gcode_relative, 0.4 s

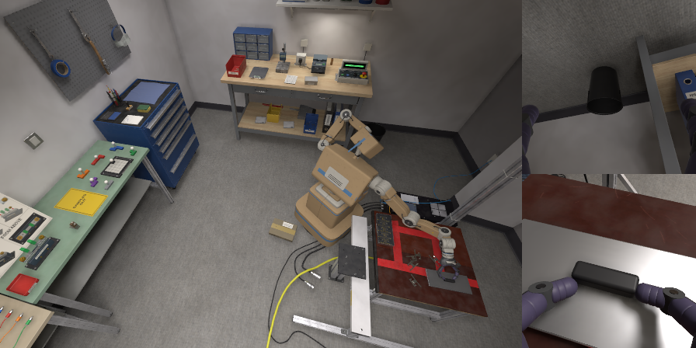R 2 -926 24, -44 -61 -66, -81 58 0, 49, tips 0 -36 139, 0 29 134. L 505 157 145, 53 20 -82, -34 94 0, 126, tips 0 75 146, 0 -74 147. Base. Camera -1148 -536 1673, 36 51 -78, 79 -61 -4

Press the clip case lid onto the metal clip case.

T1 G91 G1 X-2.5 Y13.4 Z0.7 A0.2 B0.0 C6.6 S33.8
T1 M100 (index) 0.0 2.0 1.5
